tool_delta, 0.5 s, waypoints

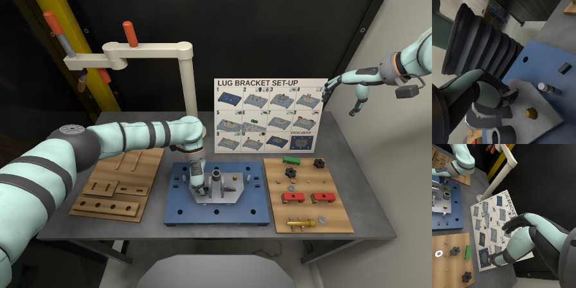R 315 338 397, 0 100 -1, -65 1 76, 60, tips 13 3 104, 18 76 105, 3 76 105. L -44 610 298, 24 97 -1, -5 2 100, 3, tips 13 -31 105, 20 -46 106, 5 -47 105. Base. Head 0 50. Camera 691, 0 78 62, 100 0 0

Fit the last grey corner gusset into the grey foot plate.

R500500500500500500499t500500500i500500500m500500500 L501500504500500500497t502482493i498511496m500507496 B500500500
